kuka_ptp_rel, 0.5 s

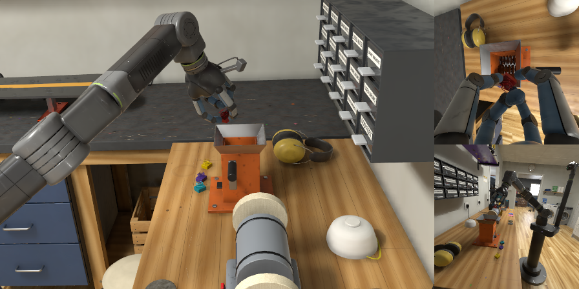R joints -144 -55 -96 47 112 -84 18, 705 -87 275, 45 -4 -89, -89 7 -45, 23, tips 0 -20 148, 30 0 146, 0 19 147, 20 0 104. Camera -11 -864 710, 60 67 -44, 73 -68 -5

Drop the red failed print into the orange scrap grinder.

PTP_REL {A1 -4.15, A2 -5.72, A3 -4.28, A4 -0.29, A5 -4.42, A6 11.46, A7 -10.49}
GRIP(8.0)
